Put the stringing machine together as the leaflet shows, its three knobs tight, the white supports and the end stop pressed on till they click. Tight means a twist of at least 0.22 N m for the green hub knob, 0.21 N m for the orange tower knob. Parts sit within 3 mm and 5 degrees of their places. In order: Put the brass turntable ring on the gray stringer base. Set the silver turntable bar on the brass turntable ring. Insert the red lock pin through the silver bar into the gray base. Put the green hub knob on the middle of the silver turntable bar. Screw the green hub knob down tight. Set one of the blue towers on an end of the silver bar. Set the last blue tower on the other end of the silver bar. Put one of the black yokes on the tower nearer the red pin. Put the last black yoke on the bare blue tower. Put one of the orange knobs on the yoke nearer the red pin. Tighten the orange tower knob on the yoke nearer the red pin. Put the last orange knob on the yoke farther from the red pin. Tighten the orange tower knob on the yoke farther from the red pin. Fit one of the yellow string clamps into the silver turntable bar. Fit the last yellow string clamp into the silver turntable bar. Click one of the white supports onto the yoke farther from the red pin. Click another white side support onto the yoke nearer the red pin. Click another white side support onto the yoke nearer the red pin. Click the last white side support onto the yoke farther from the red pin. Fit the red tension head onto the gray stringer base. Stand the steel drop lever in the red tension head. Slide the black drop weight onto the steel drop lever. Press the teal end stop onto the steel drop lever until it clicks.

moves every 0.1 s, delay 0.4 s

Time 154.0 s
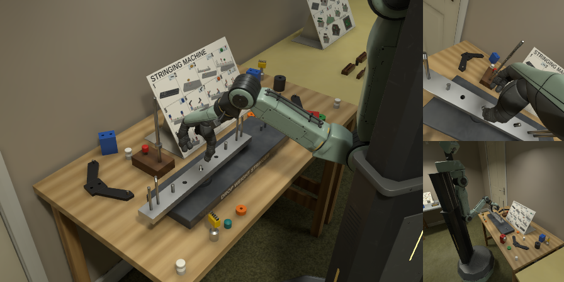C536 R488691491494600496424498565051t520521649i530592650m508590650r487548580e594667461

R463504496506509494500t500502500i500499500m500499500r500501500
R464504498505509494500r500500501
R464505500504509493500r500500501
R465506504502509493500
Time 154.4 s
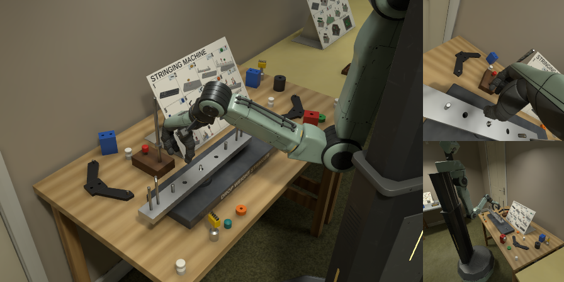C536 R474693490503600505433498574042t520525649i530586650m508587650r487548580e574665462

R467506509501509493500
R471506515501509493500
R476505521501509494500
R481504526501510496500
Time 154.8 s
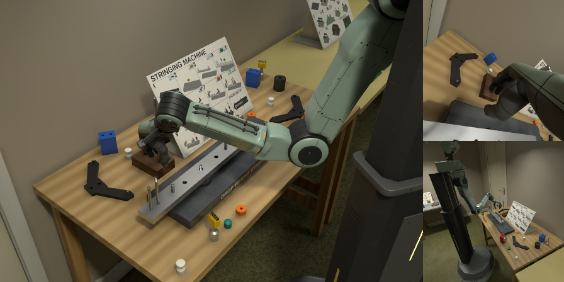C536 R460695489513599511442499582039t520527649i530585650m508585650r487548580e557661461

R487503532501511497500
R492502535502511498500
R493501536503511499500
R494501534503510500500
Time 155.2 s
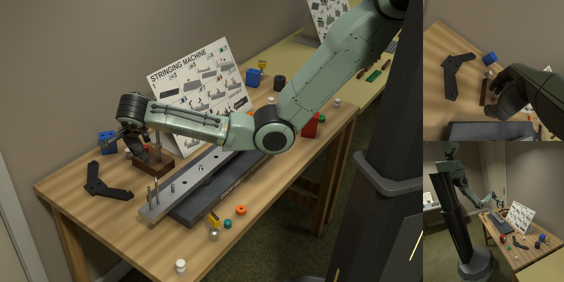C536 R447698495526596509455503589040t520526649i530585650m508585650r487549580e536651463

R495501529503508500500
R495501523503507500500
R497500516502505500500
R499500510501503500500
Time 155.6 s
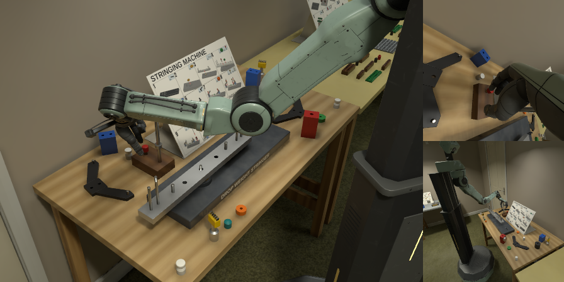C536 R443699510532595507471503596040t520526649i530585650m508586650r487549580e523641469

R500500504
hold
hold
R500501500
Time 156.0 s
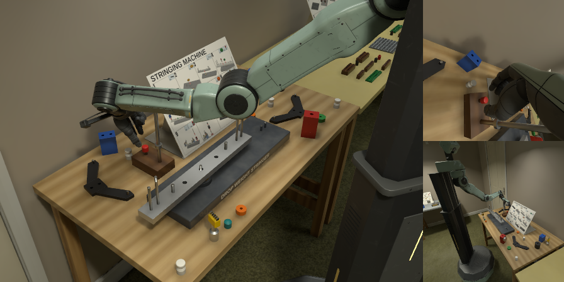C536 R441700521533594506482500598040t520526649i530585650m508586650r487549580e516633474

R500502500
R501504501
R502506501
R503508501
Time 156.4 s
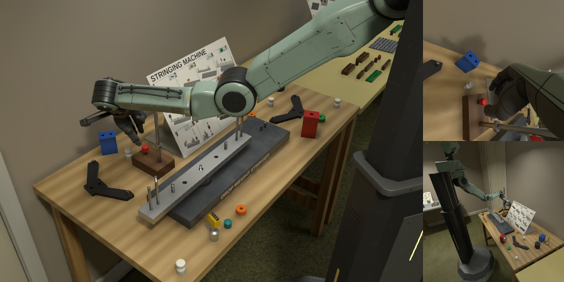C536 R441699522533594506483499598040t520526649i530585650m508586650r487549580e516633474

R503509501
R504510502
R504511502
R504511501
